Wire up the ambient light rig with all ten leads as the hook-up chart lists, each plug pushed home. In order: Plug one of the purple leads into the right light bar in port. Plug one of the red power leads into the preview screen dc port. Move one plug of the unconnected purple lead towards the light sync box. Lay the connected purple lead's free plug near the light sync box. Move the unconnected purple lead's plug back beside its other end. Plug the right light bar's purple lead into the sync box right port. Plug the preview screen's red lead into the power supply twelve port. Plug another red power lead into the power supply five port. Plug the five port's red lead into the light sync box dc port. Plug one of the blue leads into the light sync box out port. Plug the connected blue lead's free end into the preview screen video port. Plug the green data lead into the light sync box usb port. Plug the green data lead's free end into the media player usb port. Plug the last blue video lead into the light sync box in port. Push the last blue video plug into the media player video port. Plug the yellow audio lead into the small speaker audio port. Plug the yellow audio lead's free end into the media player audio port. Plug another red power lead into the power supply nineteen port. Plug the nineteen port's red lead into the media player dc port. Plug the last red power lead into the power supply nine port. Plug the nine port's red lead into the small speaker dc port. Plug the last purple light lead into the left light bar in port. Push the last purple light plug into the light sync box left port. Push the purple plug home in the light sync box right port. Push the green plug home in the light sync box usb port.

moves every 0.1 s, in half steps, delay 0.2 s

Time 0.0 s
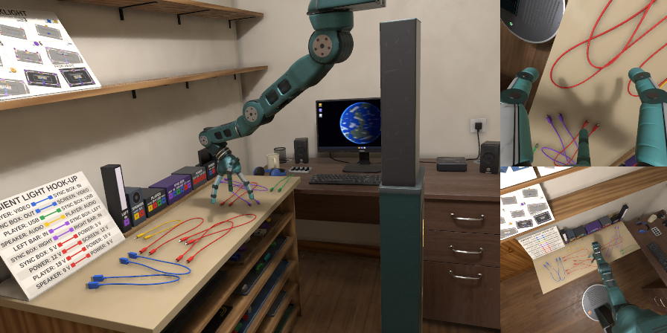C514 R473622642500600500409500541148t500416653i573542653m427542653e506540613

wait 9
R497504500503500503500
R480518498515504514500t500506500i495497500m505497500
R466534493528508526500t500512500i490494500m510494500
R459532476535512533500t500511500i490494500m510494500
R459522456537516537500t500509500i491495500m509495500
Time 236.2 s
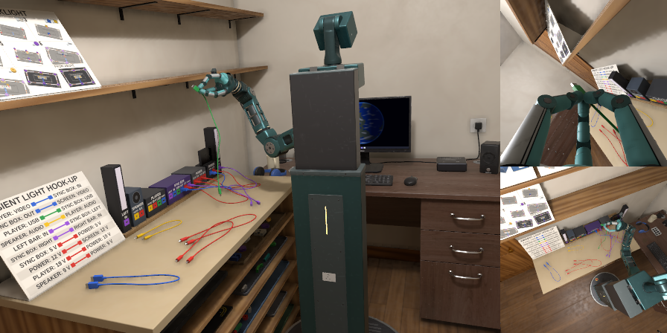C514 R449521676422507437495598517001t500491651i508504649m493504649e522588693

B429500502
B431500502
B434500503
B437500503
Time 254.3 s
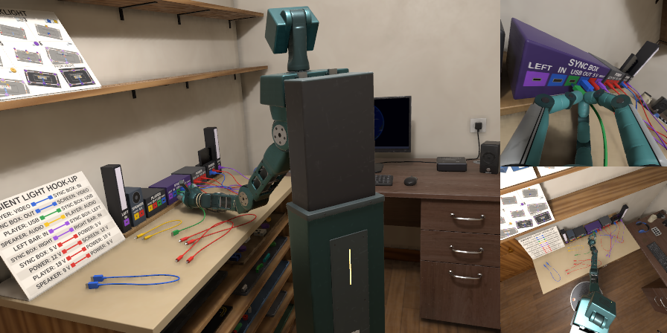C514 R418635702460504591592501540002t500489650i507504648m493504648e495613606

R489498503
R492500503
R489500503
R485500502
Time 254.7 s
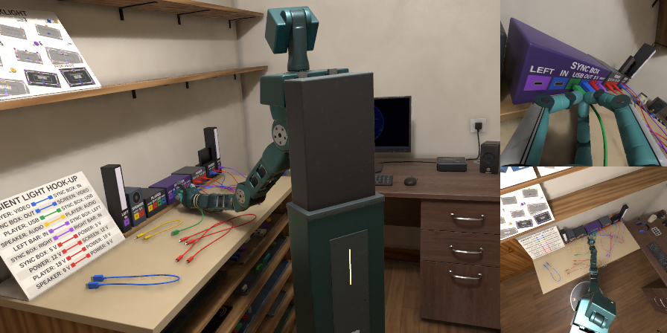C514 R416634702461503592592500539002t500489650i507504648m493504648e492610607

R480498504
R480498506
R482496505t500493504
R485498505t500490506
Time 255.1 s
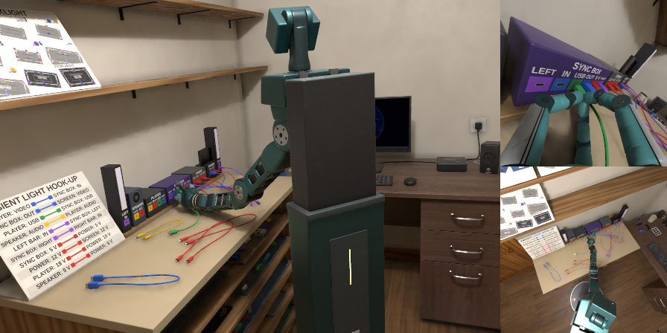C514 R415635703462503593593500538002t500490650i508504648m493504648e490607609

R483498504t500487507
R483496504e476450526
R496506502500500500500t500501500e501502499
R496504502t500507496e509520490
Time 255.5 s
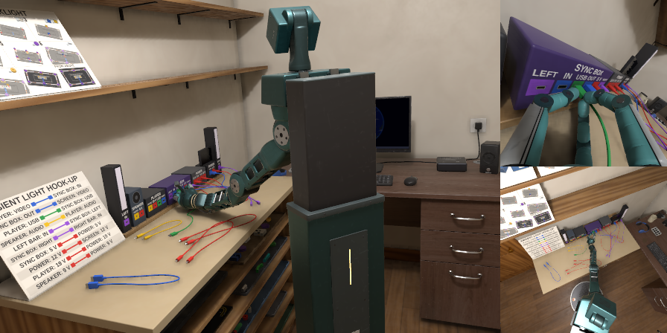C514 R414635704462503593593500538008t500481656i508505648m493504648e487601612

Rt500508496
hold
Rt500505497
R494502503t500506496
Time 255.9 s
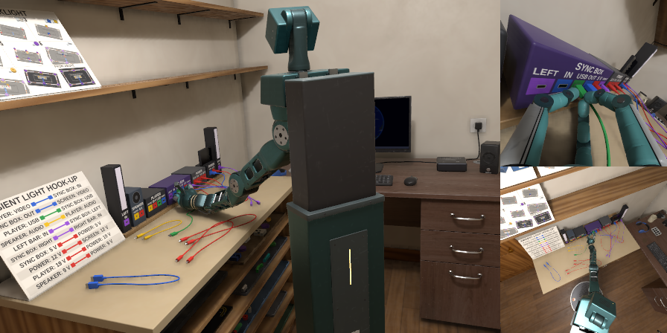C514 R414635704463503593593500537006t500484654i508505648m493504648e487602612

Rt500499499i493496497m506497497
R494500503t500493500i511506505m488507505
Rt500491502i512507506m485508506
R500500494t500495501i514508506m484509506
